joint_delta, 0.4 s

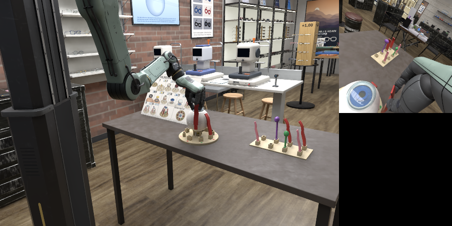R joints -68 11 95 -39 -99 87, 388 404 989, 8 11 -99, 90 -44 2, 7, tips 20 36 148, 21 72 150, 8 54 75, -14 51 67. Torso joints 833. Base. Camera 352 -760 1314, -8 95 -29, 100 7 -4

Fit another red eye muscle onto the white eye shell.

R460540415497430670493t502515496i502487496m500499501r500500500 B500500500
